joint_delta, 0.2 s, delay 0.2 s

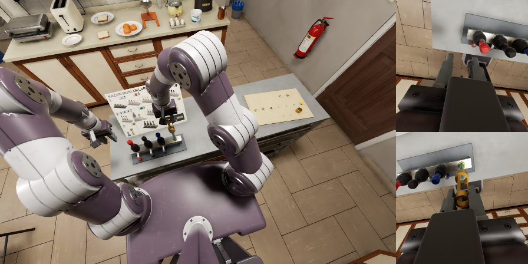R joints -31 37 -5 111 0 38 31, 406 17 1109, 0 0 -100, 1 -100 0, 27. L joints 19 21 21 109 0 30 -19, 395 305 1081, 0 0 -100, 1 -100 0, 33. Torso joints 856. Base. Camera 4 -16 1713, 45 -13 -89, -27 -96 0

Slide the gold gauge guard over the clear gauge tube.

R499509507500500483501494 B500500500
